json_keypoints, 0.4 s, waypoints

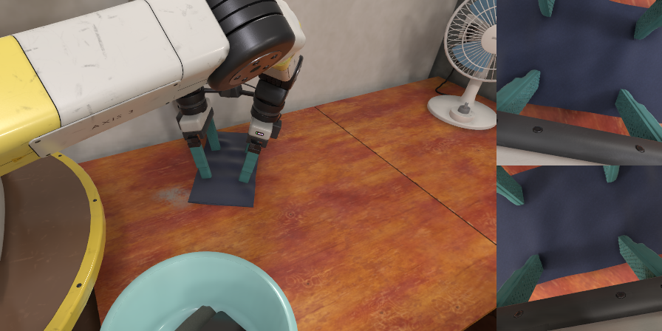R 634 161 19, -19 13 -97, 57 82 0, 104. L 556 215 19, 19 -13 -97, -57 -82 0, 104. Camera 311 -428 547, 38 68 -62, 89 -46 3
{"right": {"points": [656.8, 146.3, 135.5, 599.0, 110.4, 18.8, 669.4, 212.6, 18.5]}, "left": {"points": [533.8, 229.6, 135.4, 521.2, 163.4, 18.3, 591.7, 265.7, 18.8]}}

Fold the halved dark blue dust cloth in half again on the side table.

{"right": {"points": [656.8, 146.1, 140.1, 603.7, 117.6, 23.3, 664.6, 205.6, 23.3]}, "left": {"points": [534.2, 230.7, 139.6, 525.8, 170.9, 22.9, 586.9, 259.1, 22.6]}}
